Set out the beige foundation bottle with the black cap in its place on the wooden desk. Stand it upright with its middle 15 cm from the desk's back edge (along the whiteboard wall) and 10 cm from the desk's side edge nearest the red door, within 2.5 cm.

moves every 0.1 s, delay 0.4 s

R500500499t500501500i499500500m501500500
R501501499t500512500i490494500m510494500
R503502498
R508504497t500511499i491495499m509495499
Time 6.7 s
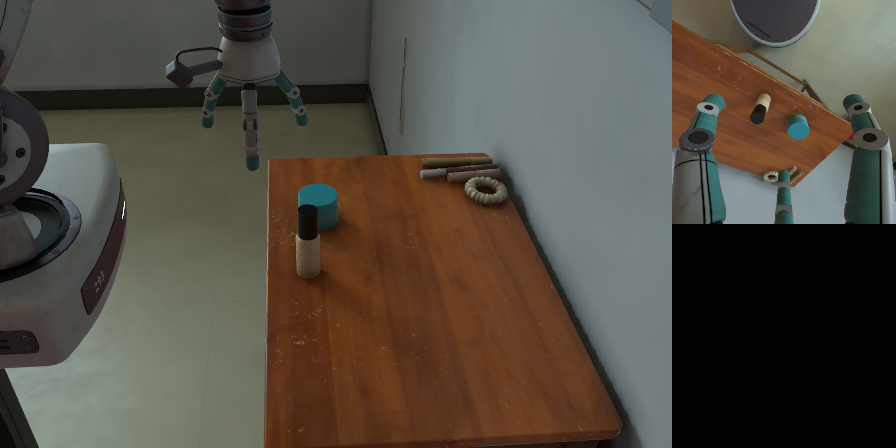C538 R476598428500600500493500600119t500431623i559534623m441534623e448502396

R513506495t500507499i491495499m509495499
R517510495t500506500i496498500m504498500
R520513495t500505500i496497500m504497500
R521517494t500499501i493496500m507496500
R521520494t500512501i475486497m525486497
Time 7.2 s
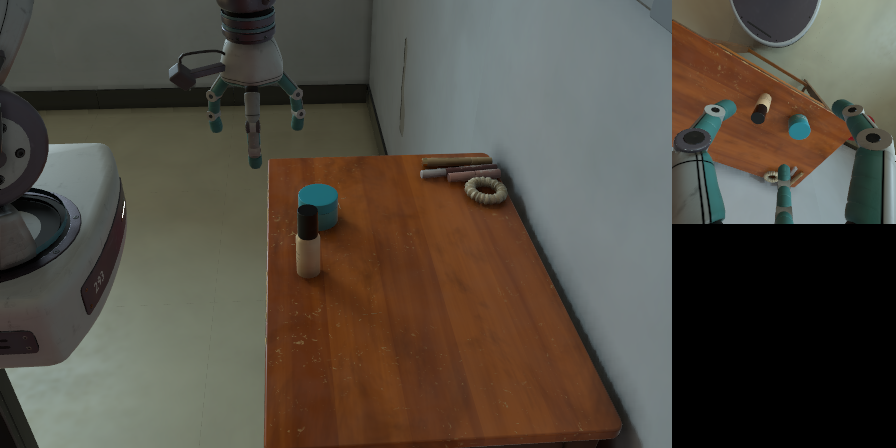C538 R476599428500600500493500600102t500442624i550529624m450529624e449503397

R518522495t500501500i499500500m501500500
R515522496t500508499i494497500m506497500
R511521496t500496499i512507501m488507501
R508519497
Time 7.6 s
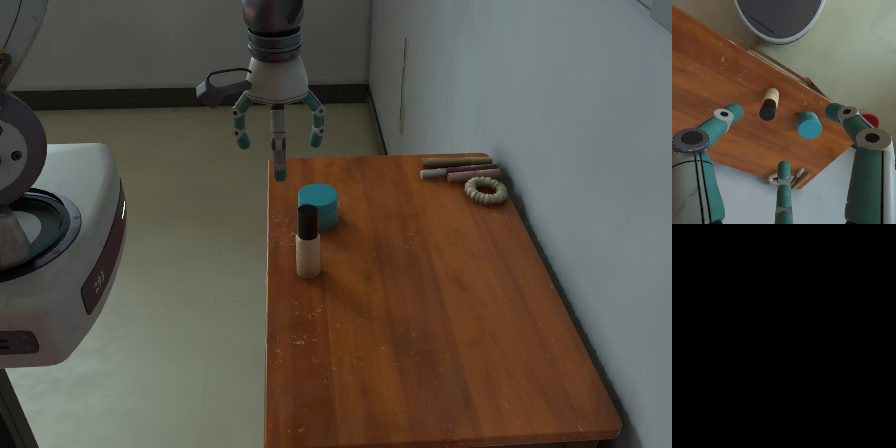C538 R485604426500600500493500600087t500449623i543525623m457525623e455506398

R504514498
R502510499
R500505499
R500502499
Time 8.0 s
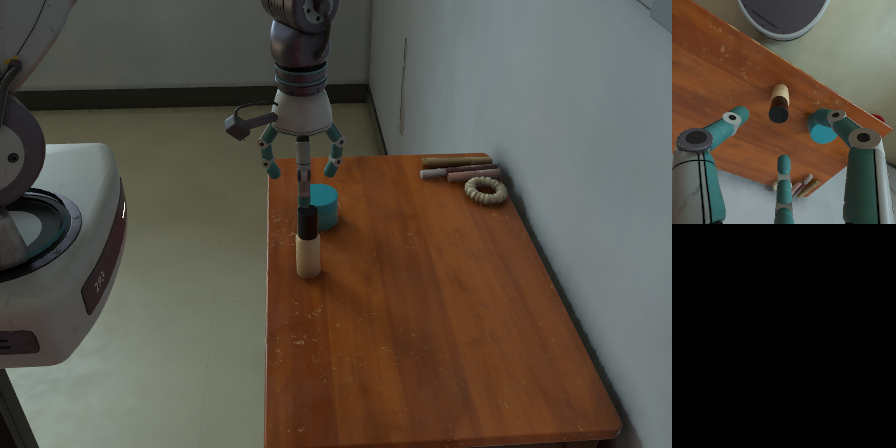C538 R491613424500600500493500600070t500455623i535520623m465520623e463512401

hold
hold
hold
hold
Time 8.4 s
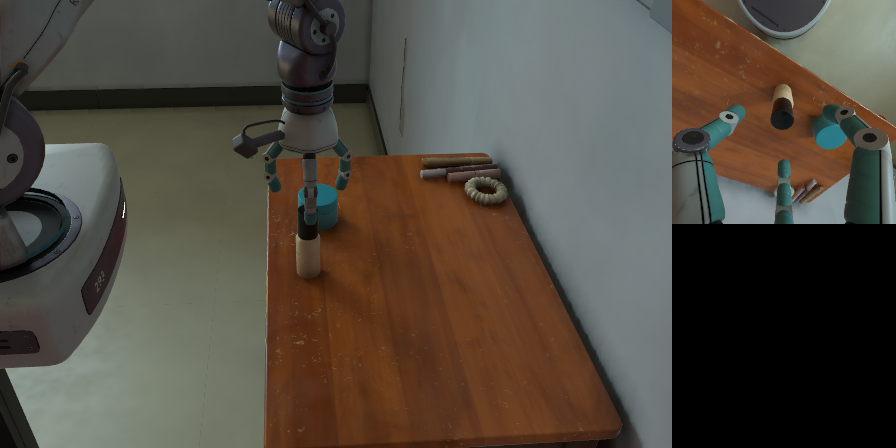C538 R493618424500600500493500600084t500451623i542524624m458524624e465515402

R499499498
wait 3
R500502499t500507500i495497500m505497500
R499506499i491495500m509495500
R499511499
R499515499t500501500i496498500m504498500
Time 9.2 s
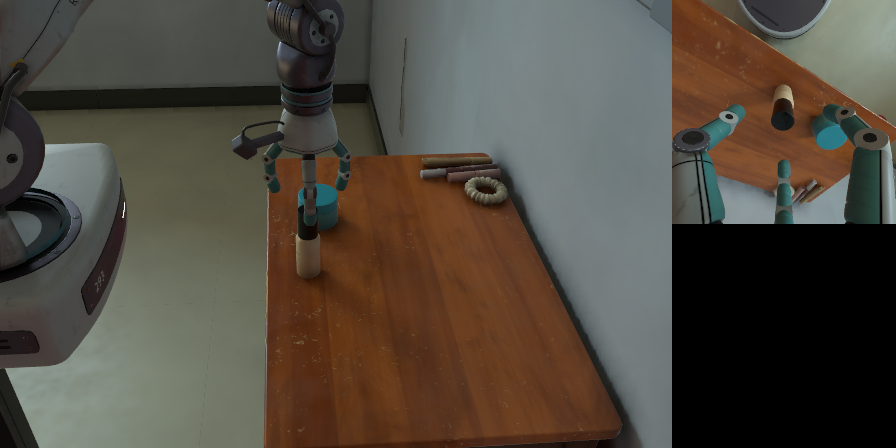C538 R492618424500600500493500600084t500451623i542524624m458524624e465515402

R499520499i498499500m502499500
R499523499t500503500
R499524499t500504500i494496499m506496499
R500523499t500516497i480489494m520489494
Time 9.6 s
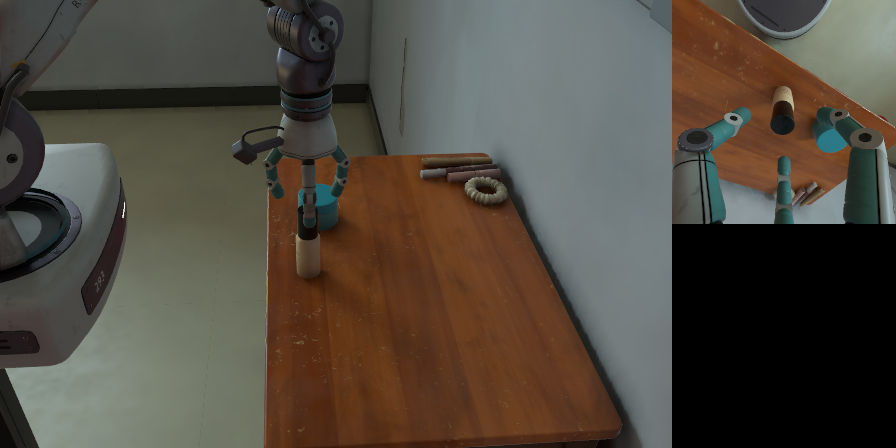C538 R492621424500600500493500600070t500457623i536521624m464521624e466517403

R500521499t500506500i493496499m507496499
R500518499t500498501i506503501m494503501
R499513499t500493501
R499508499
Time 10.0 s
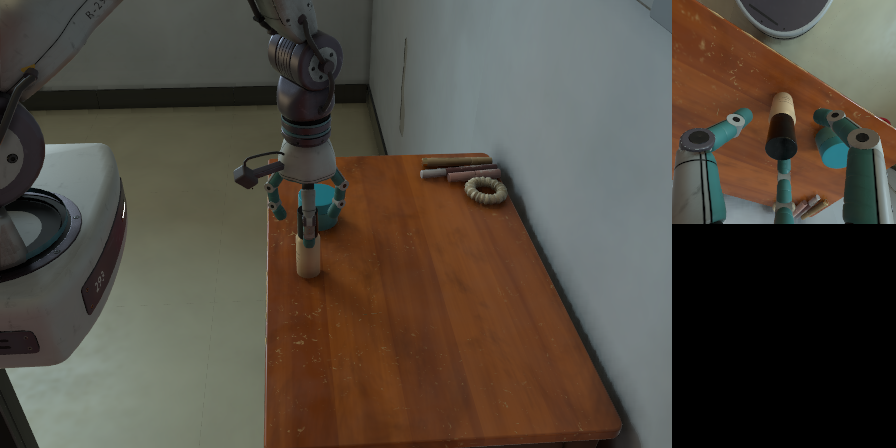C538 R492630424500600500493500600065t500459623i533519623m467519623e470523406

R499504499
R500501499
hold
hold
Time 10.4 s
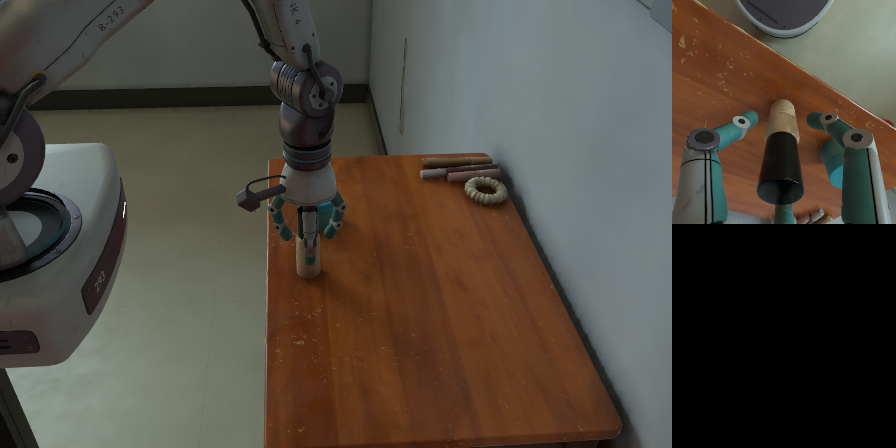C538 R492637424500600500493500600058t500463623i530517623m470517623e473528408

Rt500505500i496497500m504497500
hold
Rt500505500
Rt500505500i495497500m505497500
Rt500505500i495497500m505497500
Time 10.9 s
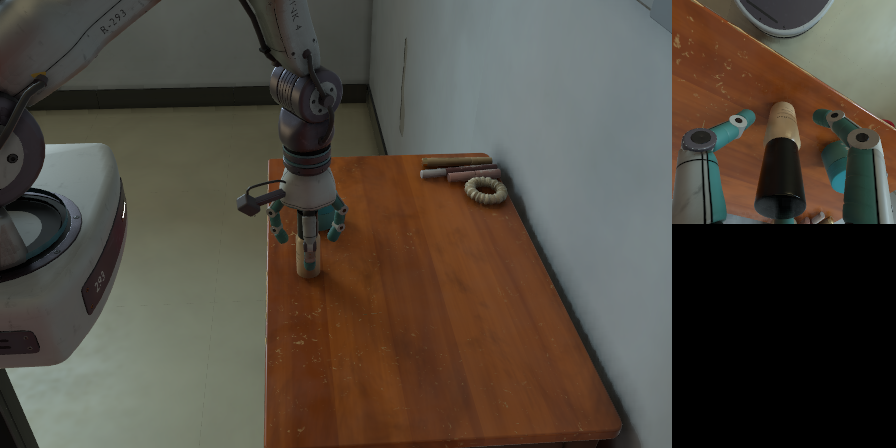C538 R492638424500600500493500600064t500461623i534519623m466519623e473529408

Rt500505500i495497500m505497500
Rt500505500i495497500m505497500
Rt500505500i495497500m505497500
Rt500505500i495497500m505497500
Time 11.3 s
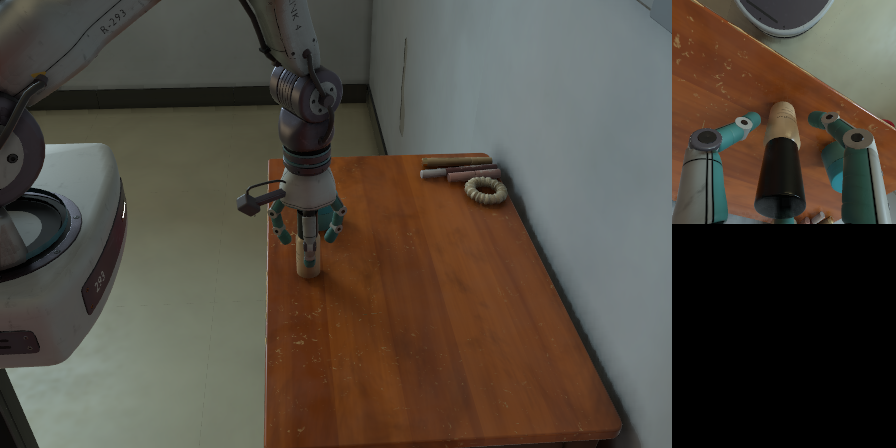C538 R492638424500600500493500600052t500468623i528516623m472516623e473529408

Rt500504500i495497500m505497500
Rt500505500i495497500m505497500
Rt500499500i495497500m505497500
Ri497498500m505497500
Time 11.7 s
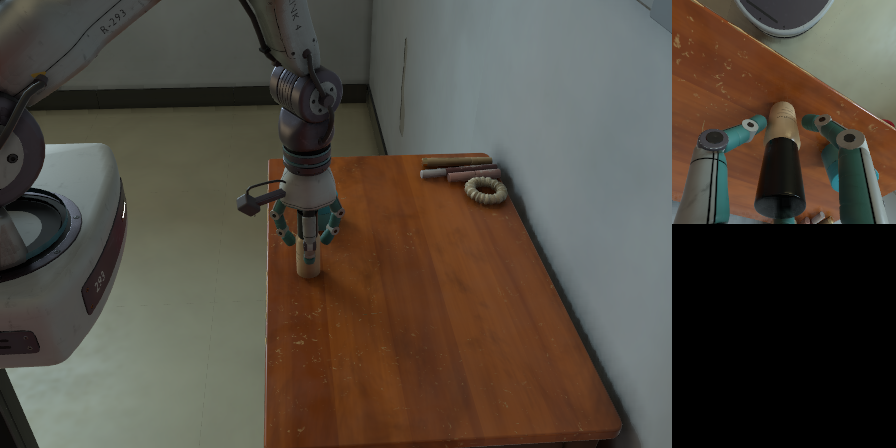C538 R492638424500600500493500600039t500474623i523513623m477513623e473529408

Rt500504499i495497498m504497498
Rt500512496i487493493m512493493
Rt500517493i480489488m519489488
Rt500513495i484491491m515491491
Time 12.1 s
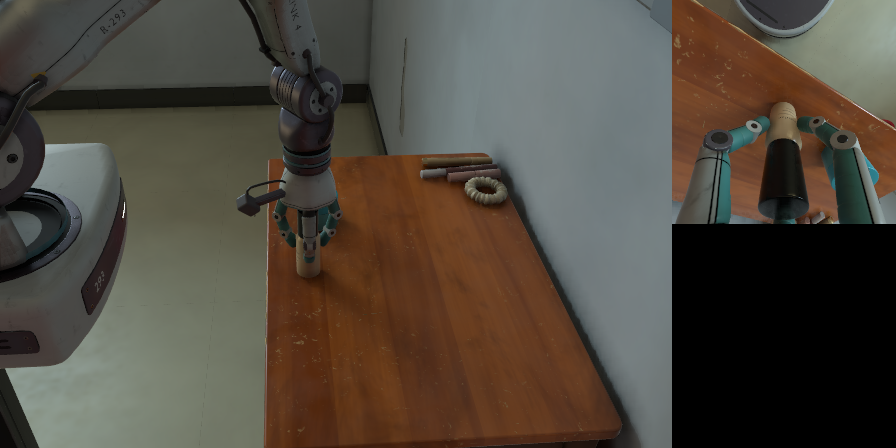C538 R492638424500600500493500600031t500476623i519511624m482510624e473529408

Ri484491492m515492493
hold
hold
R499497499
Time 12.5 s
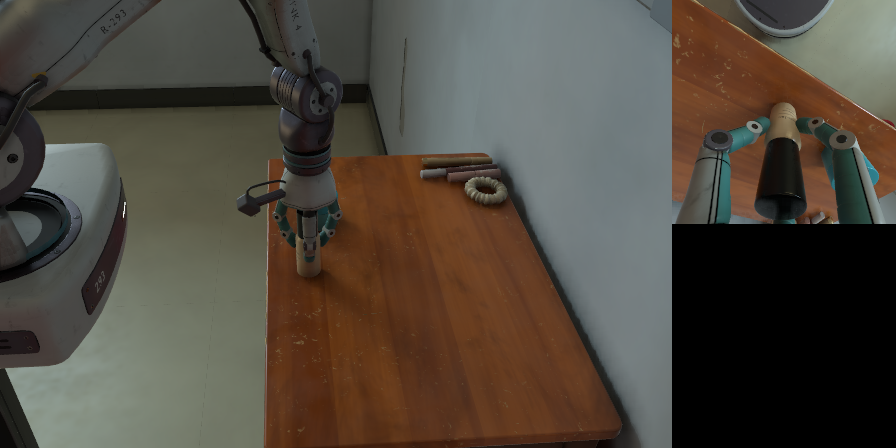C538 R492638424500600500493500600027t500478623i517510623m484509623e473529408

R499495499
R500492499
R500489498
R502485497
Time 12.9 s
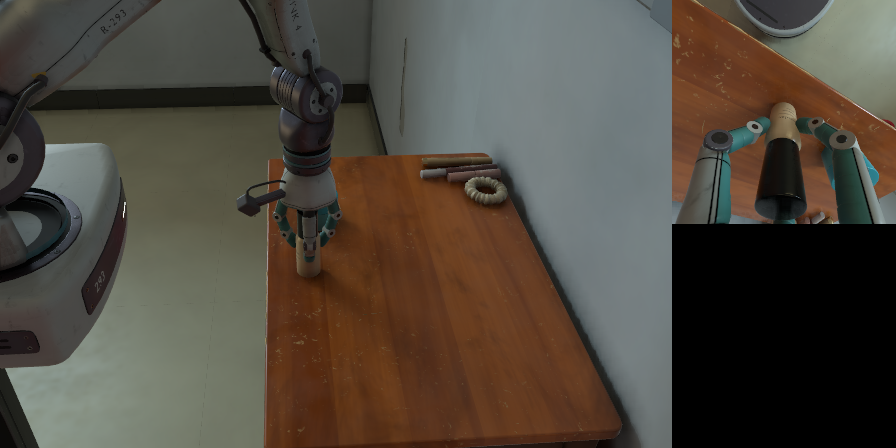C538 R492638424500600500493500600027t500478623i517510623m484510623e473529408

R503482495t500513495i483491491m516492492
R507481492t500515494i481490490m518491490
R510481489t500517493i479489488m520489488
R516483485t500517492i478488487m521489487
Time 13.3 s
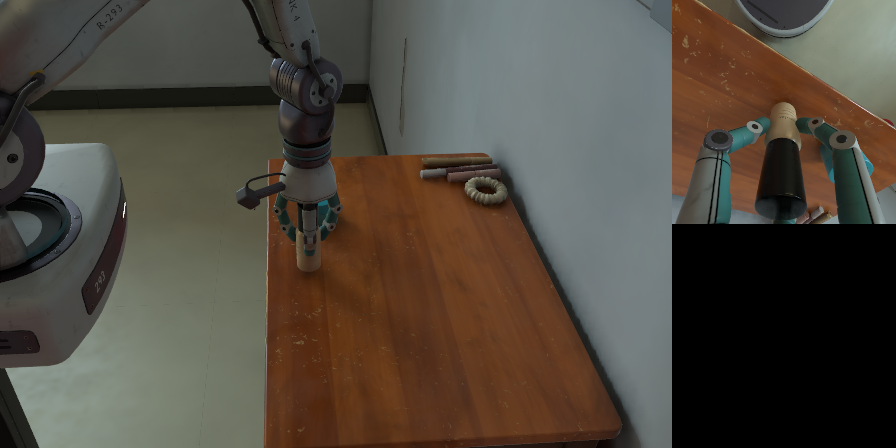C538 R492635423500600500493500600027t500478623i517510623m484510623e472527407

R520487481i478489487m521489488
R523491478i478489487m521489488
R525494477i478489487m521490488
R526497475i478489487m521490488
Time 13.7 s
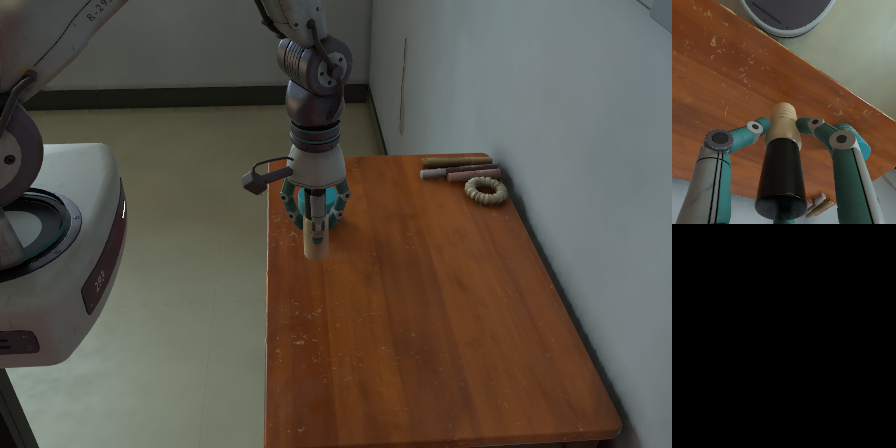C538 R495628421500600500493500600027t500478623i517510623m484509623e471522403

R527498474i478489487m521490488
R528499474i478489487m521490488
R529500474i478489487m521490488
R528502474i477489487m521490488
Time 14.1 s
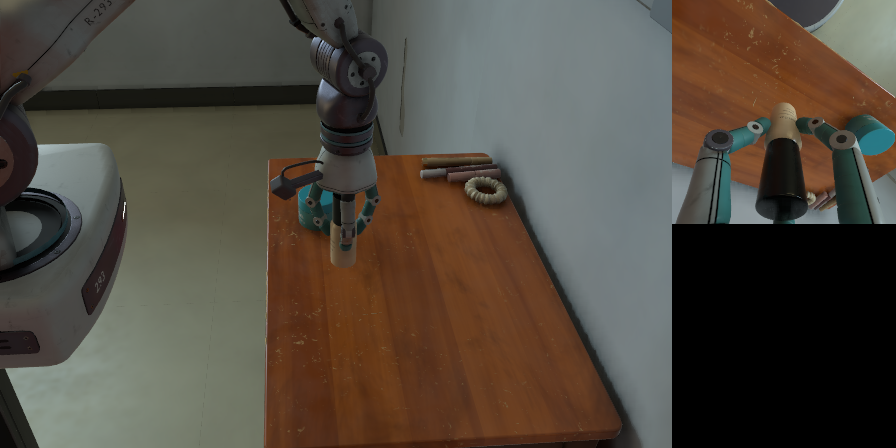C538 R504624412500600500493500600027t500478623i517510623m484509623e475521396

R528502474i477489487m521490488
R527503475i477489487m521490488
R526503476i477489487m521490488
R524504477i477490487m521491488
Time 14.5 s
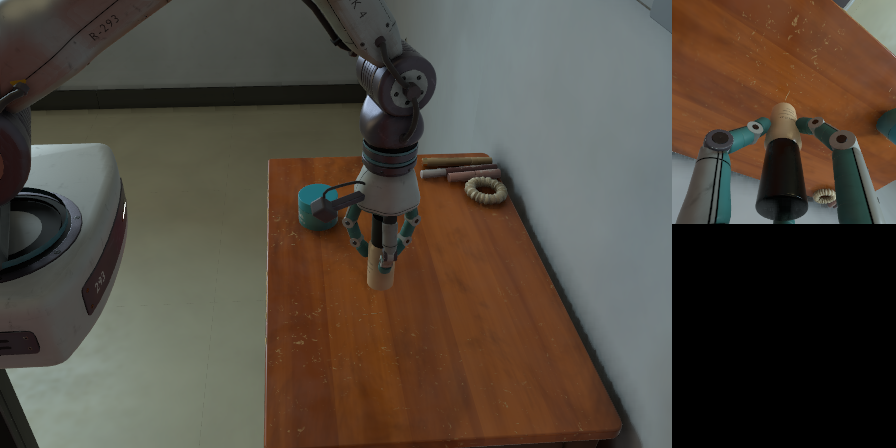C538 R517624400499600500493500600027t500478622i517510623m484509623e480524389

R522505478i477490487m521491488
R520507480i477490487m521491488
R518508483i477490487m521491488
R514510486i477490487m521491488
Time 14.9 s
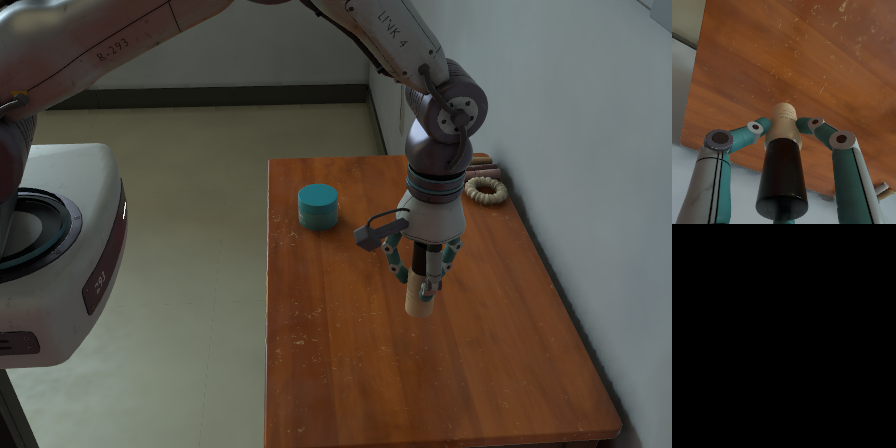C538 R526626391499600500493500600027t500478622i517510623m484509623e486529382

R511511488i477490487m521491488
R507511492i477490487m521491488
R504510495i477490487m521491488
R501507497i477490487m521491488
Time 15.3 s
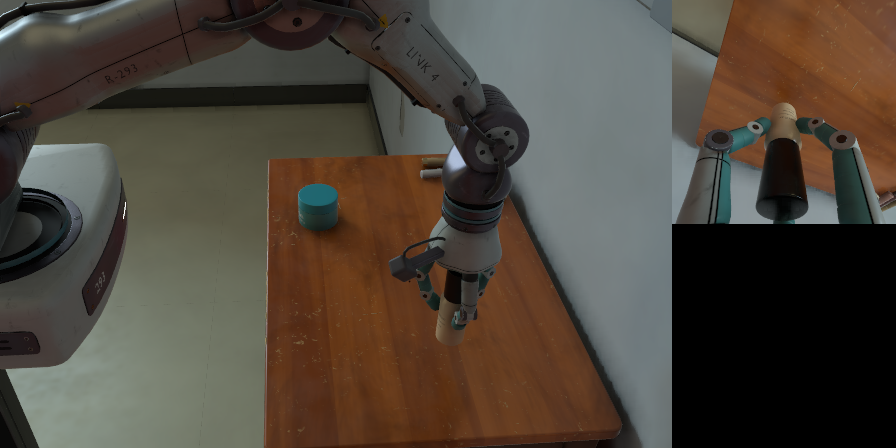C538 R536629383499600500493500600027t500478622i517510623m484509623e490536377

R500504499t500517492i477490487m521492488
Ri477490487m521492489
Ri477491487m521492489
R499499499i477491487m521492489
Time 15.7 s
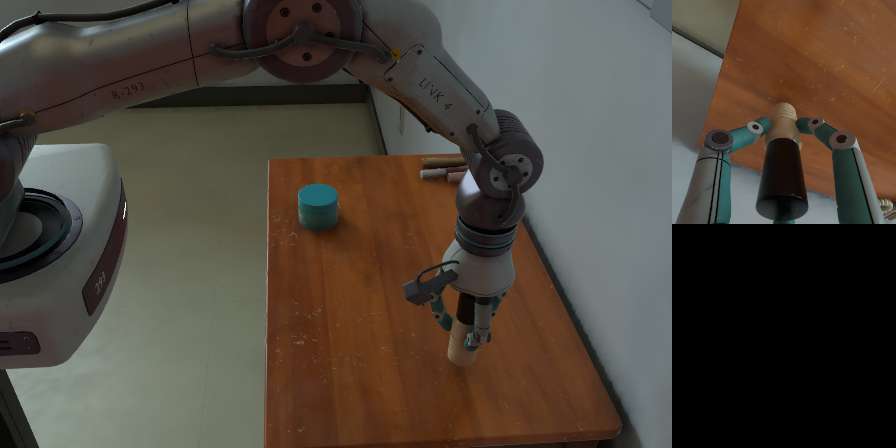C538 R538634380499600500493500600027t500478622i517510623m484509623e493542375

Ri477491487m521492489
Ri476491487m522492489
R499500499i476491487m522492489
R500502499i476491487m522492489
R500503499i476491487m522492488
R501504500i476491487m522492488
R501505500i476491487m522493488
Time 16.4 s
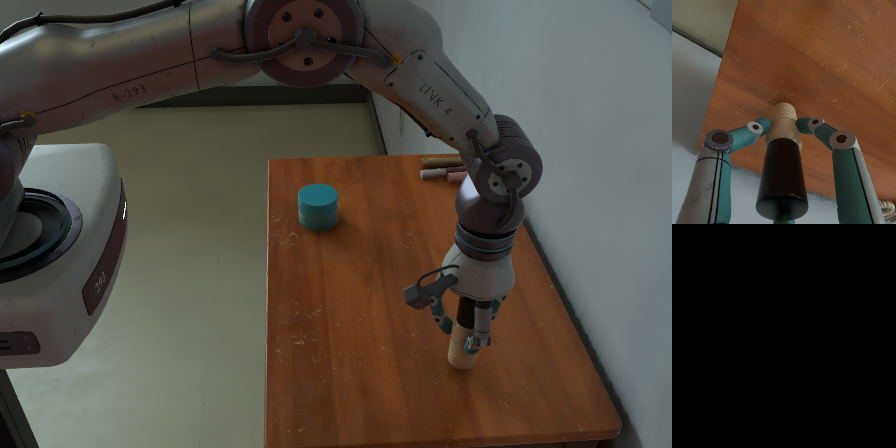C538 R539635380500600500493500600027t500478622i517510623m484509623e493543375

R500505500i476491487m522493488
R499504499i476491487m522493489
R499502499i476492487m522493489
R500501499i476492487m522493489
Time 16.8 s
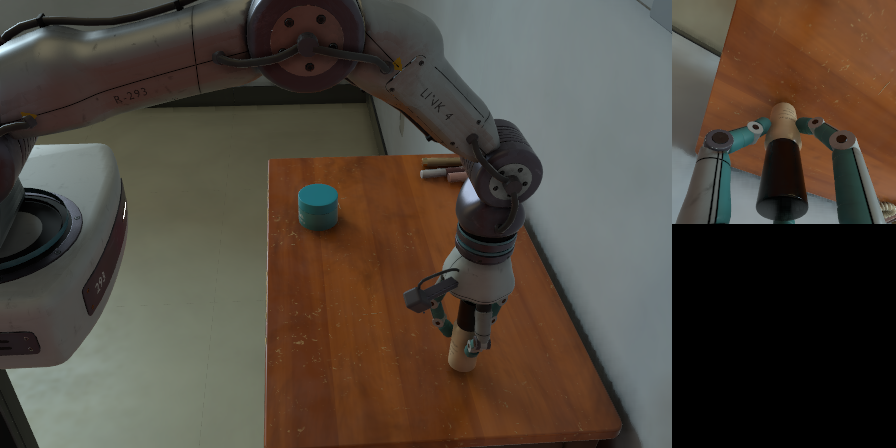C538 R539636380500600500493500600027t500479622i517510623m484509623e494544375

Ri476492487m522493489
Ri476492487m522493489
Ri476492487m522493489
Ri476492487m522493489
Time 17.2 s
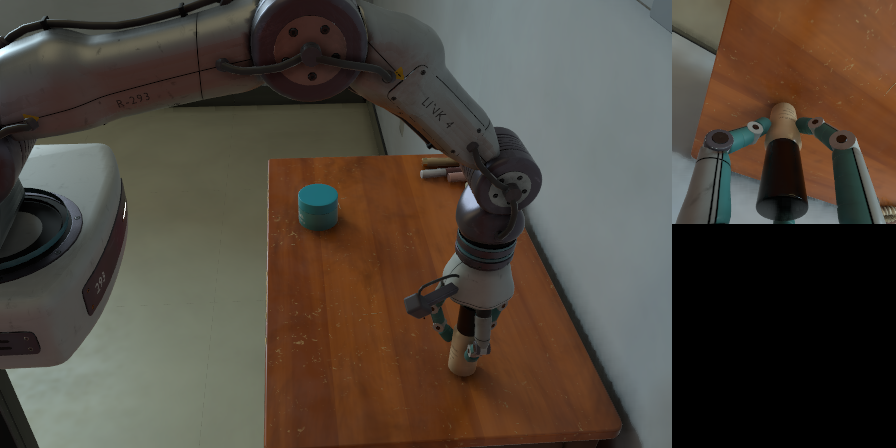C538 R539638380500600500493500600027t500478622i517510623m484509623e494546375

Ri476492487m522493489
Ri476492487m522493489
R499500499i476492487m522493489
Ri475492487m522493489
Ri476492487m523493489
Ri476492487m523493489
Rt500513495i482492491m517493492
Rt500504499i493498498m506498498
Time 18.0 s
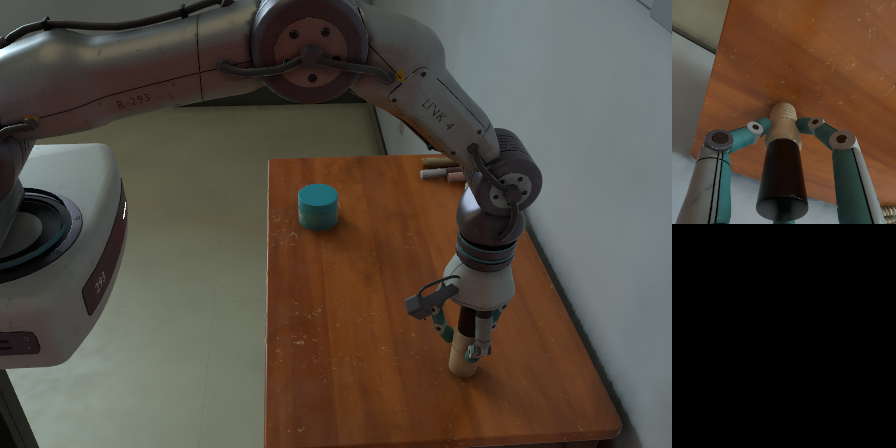C538 R539639380500600500493500600027t500479622i517510623m484509623e494546375

Rt500499500i501500500m499500500
Rt500497500i503502500m497502500
Rt500495500i504502500m496502500
Rt500482500i516509500m483510500
Rt500477500i521512500m477513500
Rt500482500m481511500
Rm490506499
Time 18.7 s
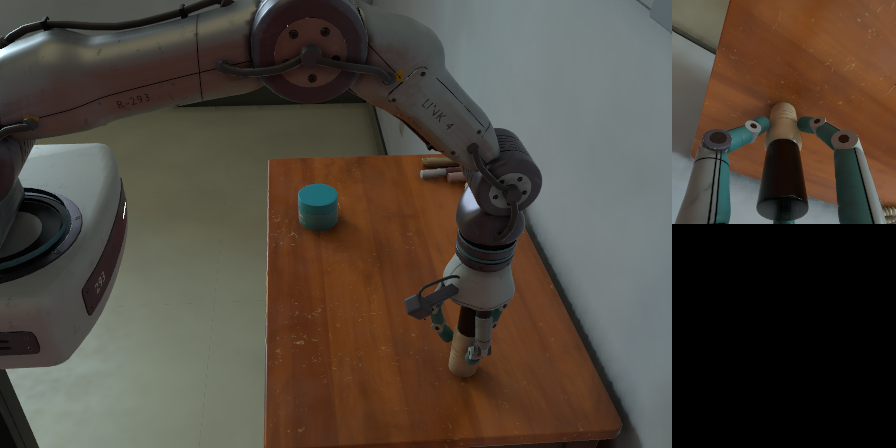C538 R539639380500600500493500600032t500476623i520511623m481511623e494546375

hold
hold
hold
R499497499t500489500i510506500m490506500
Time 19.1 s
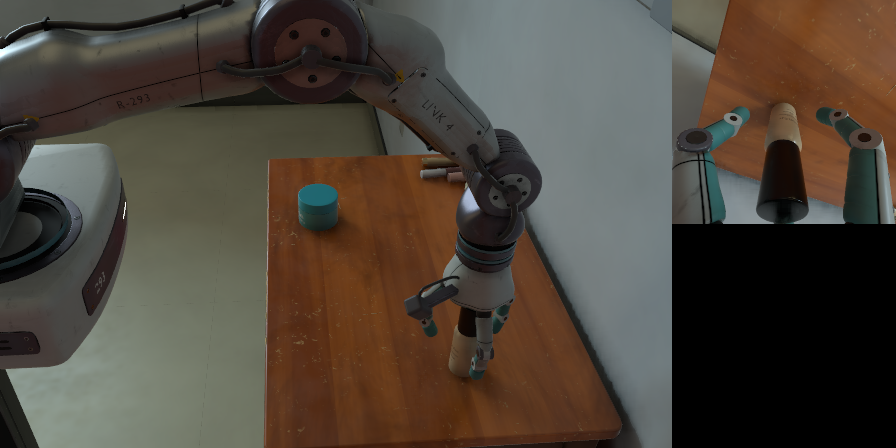C538 R539639380500600500493500600076t500454623i538522624m461522624e494546375

R499493499t500478500i519511500m481511500
R500487499
R499482499
R499476499
R499471499
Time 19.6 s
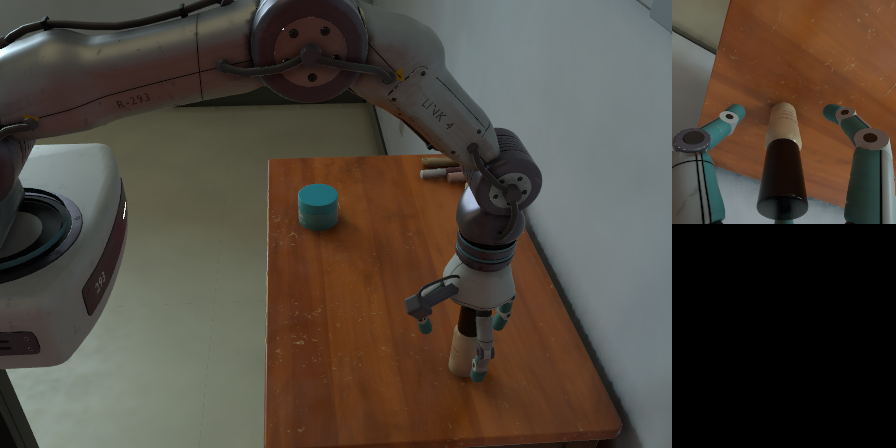C538 R539638380500600500493500600091t500447623i545526624m455526623e494546375

R498466499
R497463499
R494462499
R490462498
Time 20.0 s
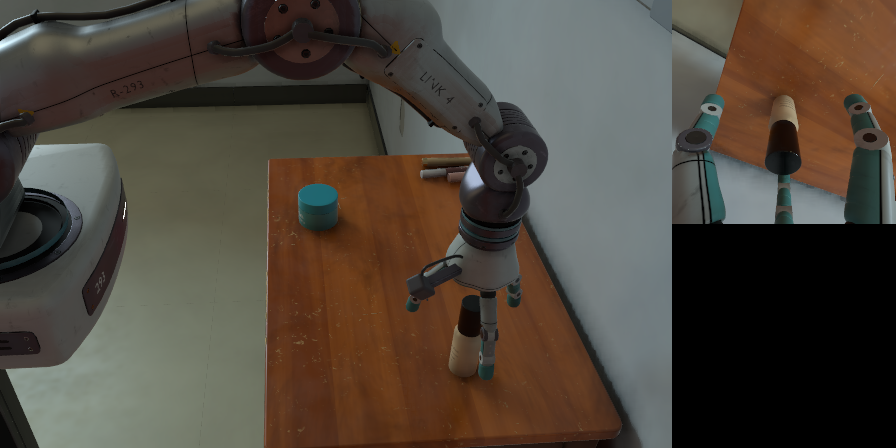C538 R539630380500600500493500600119t500431623i560534623m441534623e493541375

R482466497
R476472496
R472480497
R471486497
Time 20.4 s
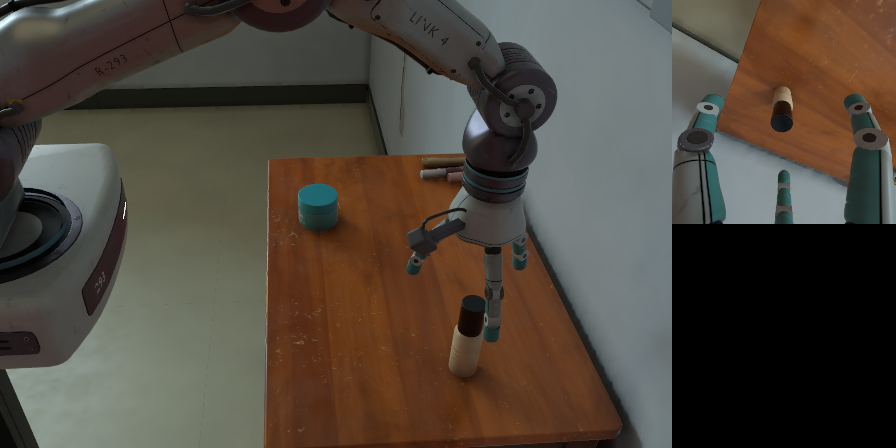C538 R538617380500600500493500600119t500431623i560534623m441534623e488532375

R474491497
R479494497
R485497497
R490498498
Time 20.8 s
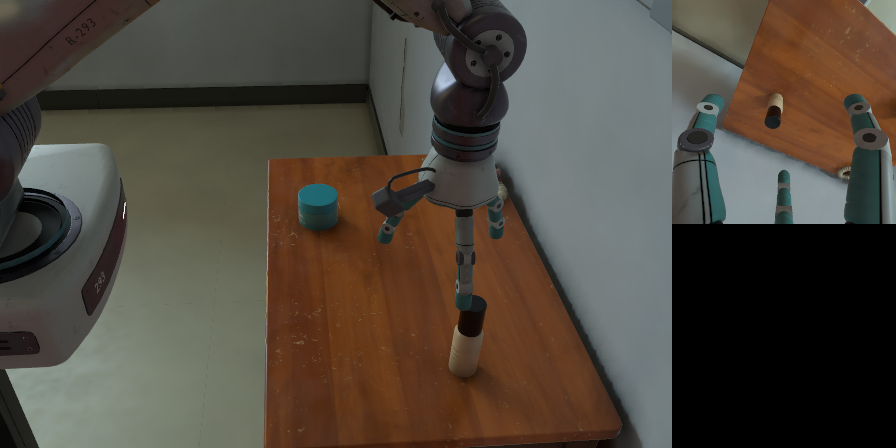C538 R530606379500600500493500600119t500431623i560534623m441534623e480519374

R495499498
hold
hold
hold
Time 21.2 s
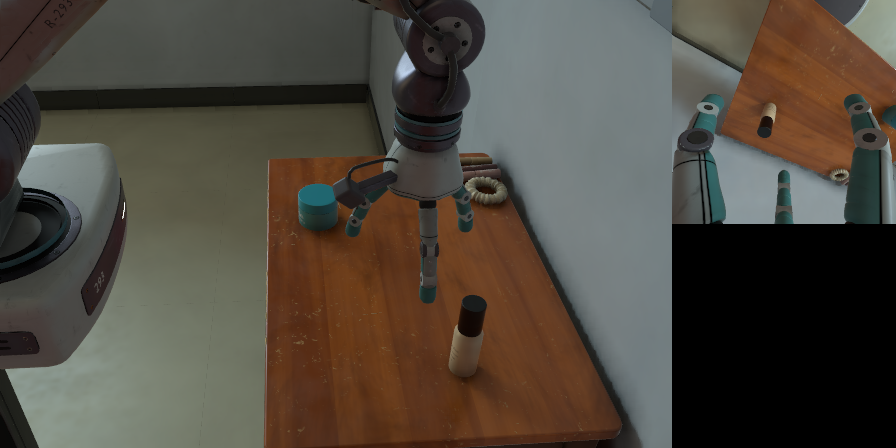C538 R521603379500600500493500600119t500431623i560534623m441534623e474513374

hold
hold
hold
hold
